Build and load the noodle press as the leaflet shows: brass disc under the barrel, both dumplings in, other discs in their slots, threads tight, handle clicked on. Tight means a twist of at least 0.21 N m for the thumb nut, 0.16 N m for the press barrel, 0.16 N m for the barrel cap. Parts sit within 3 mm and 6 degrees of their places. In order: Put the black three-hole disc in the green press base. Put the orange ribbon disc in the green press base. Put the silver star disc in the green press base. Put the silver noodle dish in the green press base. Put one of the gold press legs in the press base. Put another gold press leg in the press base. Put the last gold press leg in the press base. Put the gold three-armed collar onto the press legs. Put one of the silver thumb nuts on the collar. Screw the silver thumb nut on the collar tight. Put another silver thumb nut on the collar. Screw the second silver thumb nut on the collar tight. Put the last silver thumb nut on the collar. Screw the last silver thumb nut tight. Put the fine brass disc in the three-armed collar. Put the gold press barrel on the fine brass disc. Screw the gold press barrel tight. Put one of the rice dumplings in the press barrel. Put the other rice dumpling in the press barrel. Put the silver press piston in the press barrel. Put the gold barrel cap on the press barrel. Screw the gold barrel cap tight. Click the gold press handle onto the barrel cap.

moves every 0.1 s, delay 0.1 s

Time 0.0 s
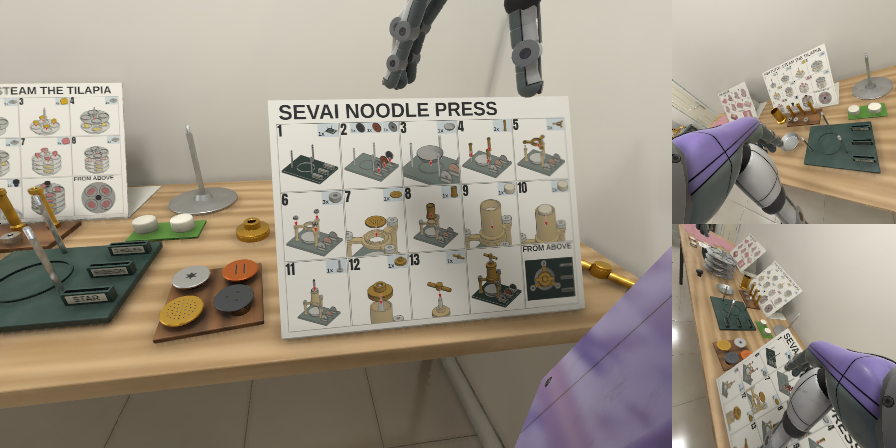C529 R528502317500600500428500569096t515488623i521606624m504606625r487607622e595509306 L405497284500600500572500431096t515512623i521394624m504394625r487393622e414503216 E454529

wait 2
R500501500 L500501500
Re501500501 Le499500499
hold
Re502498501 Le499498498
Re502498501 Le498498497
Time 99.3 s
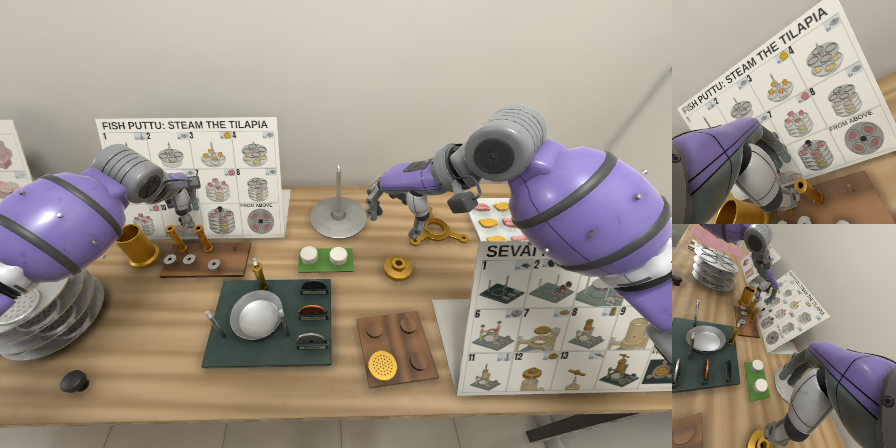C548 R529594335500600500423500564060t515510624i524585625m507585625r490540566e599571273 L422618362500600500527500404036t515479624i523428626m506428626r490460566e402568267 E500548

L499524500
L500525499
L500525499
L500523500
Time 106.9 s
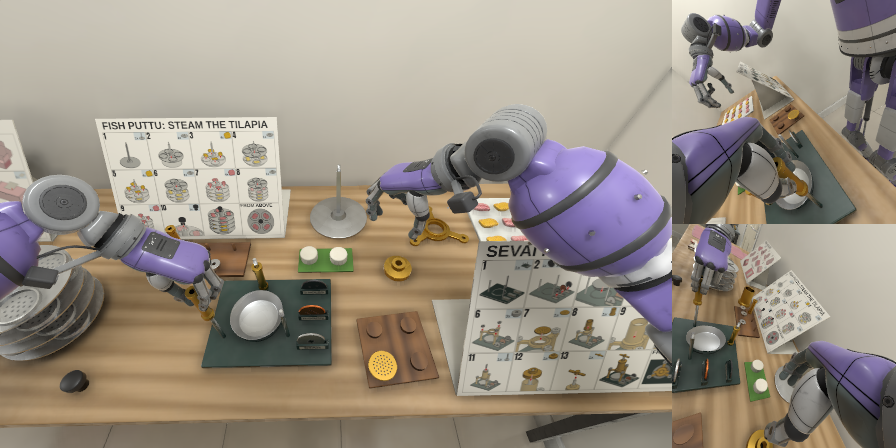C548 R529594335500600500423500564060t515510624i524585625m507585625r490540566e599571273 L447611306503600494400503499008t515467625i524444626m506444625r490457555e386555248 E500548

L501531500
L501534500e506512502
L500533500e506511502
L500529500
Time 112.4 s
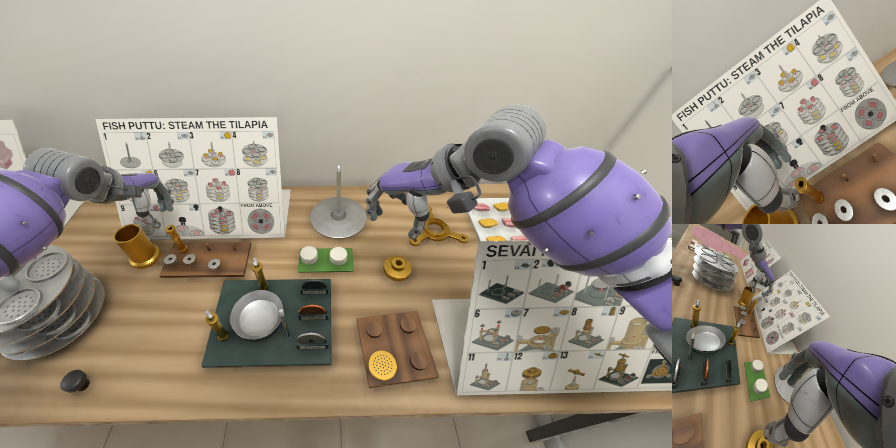C548 R529595335500600500423500564060t515510624i524585625m507585625r490540566e599571273 L406618361501600500501500400035t515478624i524428625m506428625r490459566e395560263 E500548

L501518500
L501523500500500501500
L500525500
L501524500
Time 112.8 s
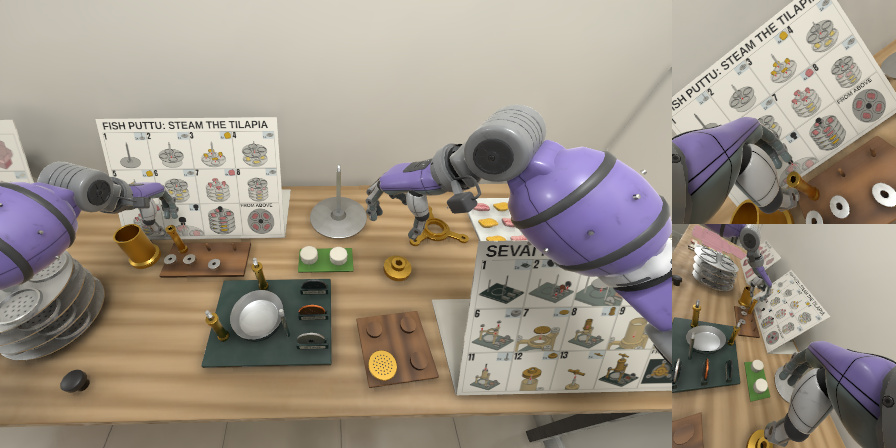C548 R529595335500600500423500564060t515510624i524585625m507585625r490540566e599571273 L406625361500600500501500400035t515478624i524428625m506428625r490459566e397563264 E500548

L501524500
L500521500
L500518500
L500511500
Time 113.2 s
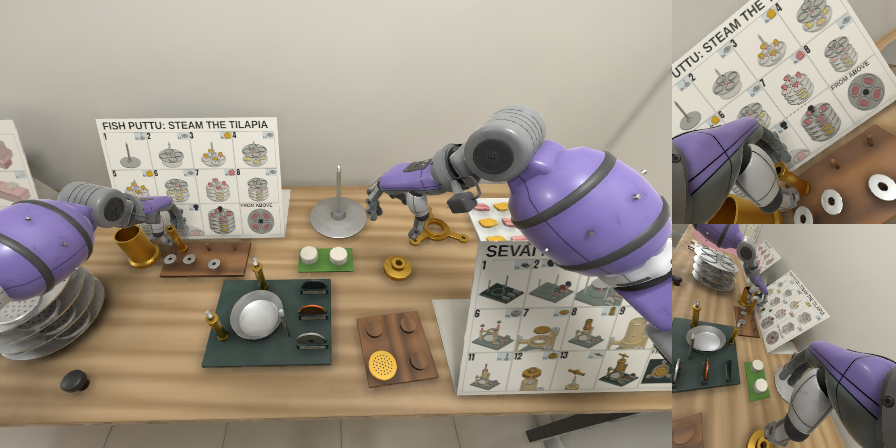C548 R529595335500600500423500564060t515510624i524585625m507585625r490540566e598571273 L406635361500600500501500400035t515478624i524428625m506428625r490459566e400567265 E500548

hold
hold
hold
Lt500496500i500505500m500505500
hold
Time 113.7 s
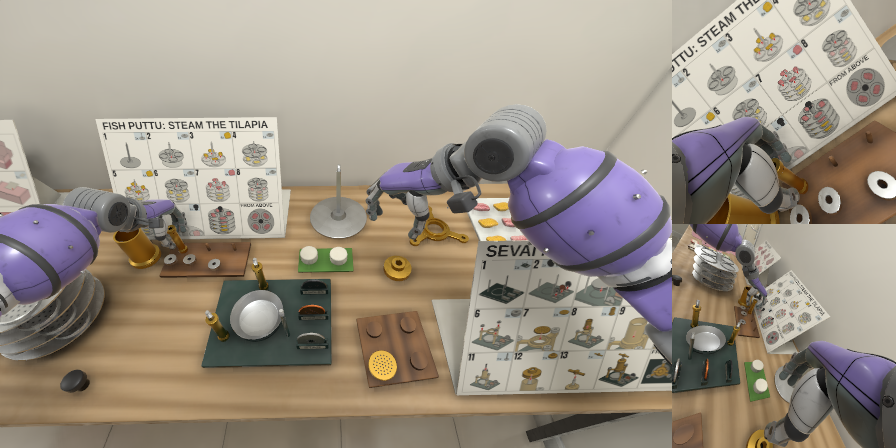C548 R529595335500600500423500564060t515510624i524585625m507585625r490540566e599571273 L406637361500600500501500400033t515477624i524429625m506429625r490459566e401568265 E500548

Li500505500m500505500
Lt500497500i500505500m500505500
Li500505500m500505500
Lt500497500i500505500m500505500
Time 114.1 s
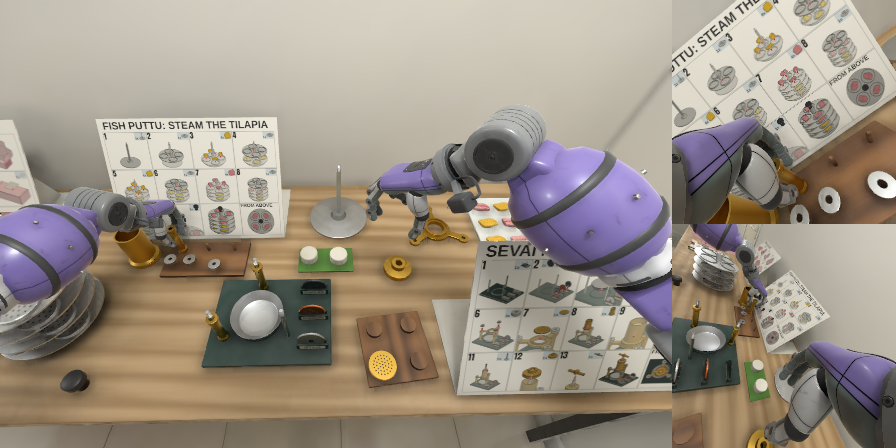C548 R529595335500600500423500564060t515510624i524585625m507585625r490540566e599571273 L406637361500600500501500400023t515473624i524435625m506435625r490459566e401568265 E500548

Lt500497500i500505500m500505500
Lt500497500i500505500m500505500
Lt500496500i500506500m500505500
Lt500496500i500506500m500505500
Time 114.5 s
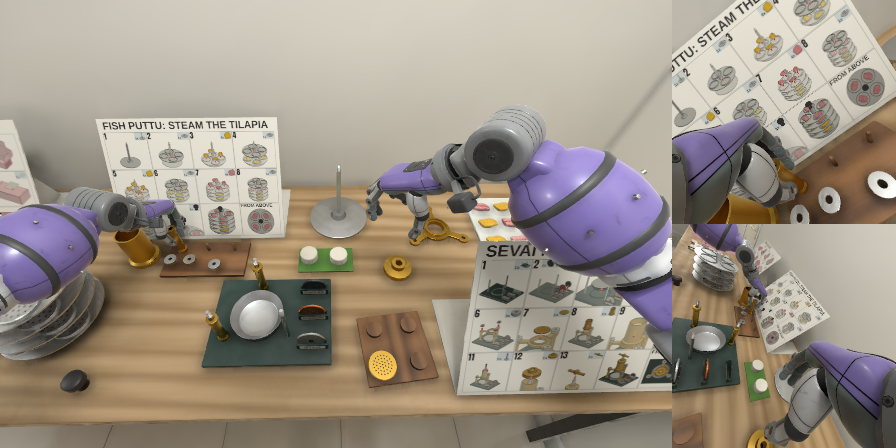C548 R529595335500600500423500564060t515510624i524585625m507585625r490540566e599571273 L406636361500600500501500400012t515470624i524442626m506442625r490459566e401568265 E500548

Lt500501500i500506500m501500500
Lt500496499i499502499m500502499
Lt501490498i498503498m500504498r500500498
Lt501490497r500500497
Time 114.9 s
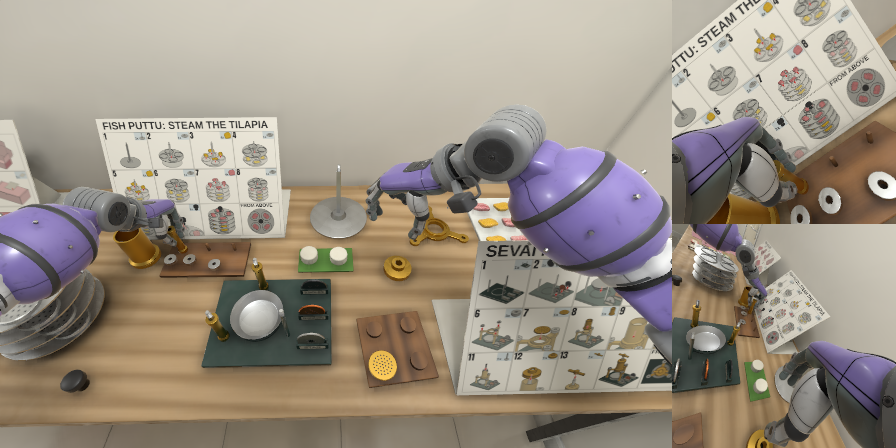C548 R529595335500600500423500564060t515510624i524585625m507585625r490540566e598571273 L406636361500600500501500400011t515470624i524444626m506443625r490459566e401568265 E500548

Lr500500497
Lt501492498i499505498m500504498r500500497
Lr500500497
Lr500500497
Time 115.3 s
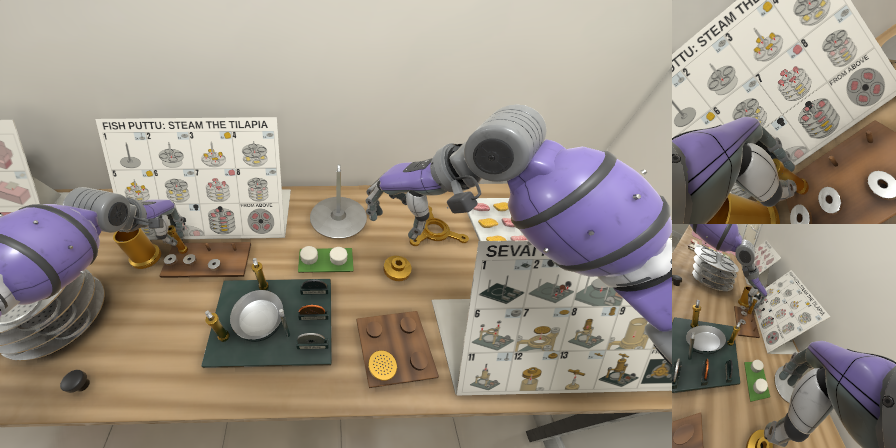C548 R529595335500600500423500564060t515510624i524585625m507585625r490540566e599571273 L406637361500600500501500400010t515468624i524444626m506443625r490459562e401568265 E500548

Lr500499497
L500495500t501491497r500499497
L499485500m499505498r500499497
L500475499r500499498
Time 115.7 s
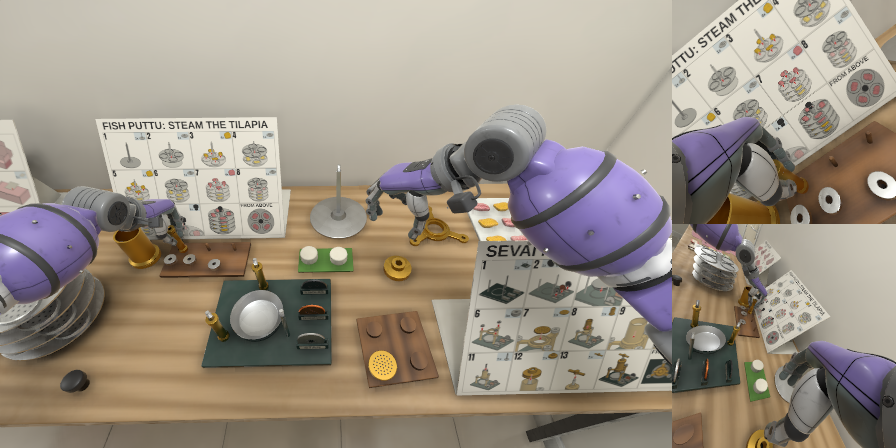C548 R529595335500600500423500564060t515510624i524585625m507585625r490540566e599571273 L406635361500600500501500400010t515468624i524444625m506443625r490458558e401568265 E500548

L503469497500501499500t501491497
L509469492500505499500t501489497i499506498m500505497r500499499e485485492
L520471485500512500500e483484488
L531473478500517500500
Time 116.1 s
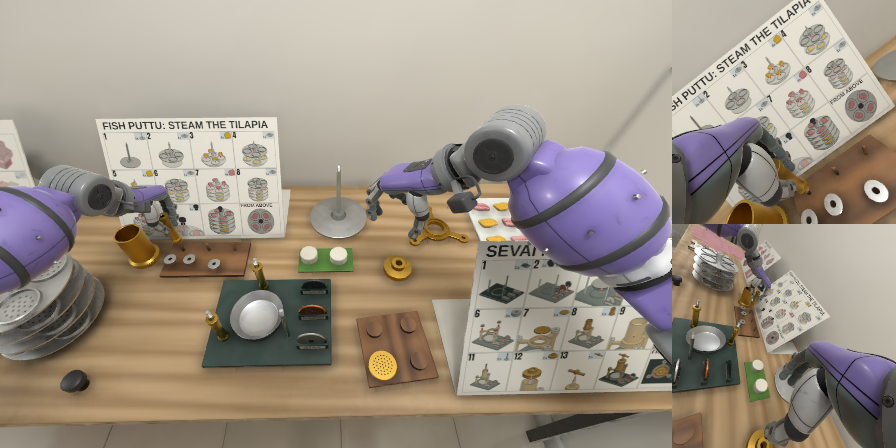C548 R529595335500600500423500564060t515510624i524585625m507585625r490540566e599571273 L409623359500600500496500400009t515468624i524444625m506444625r490457556e396563262 E500548

L537472472500520500500
L539471470499522500500
L539472470499523500500
L541473470499523499500
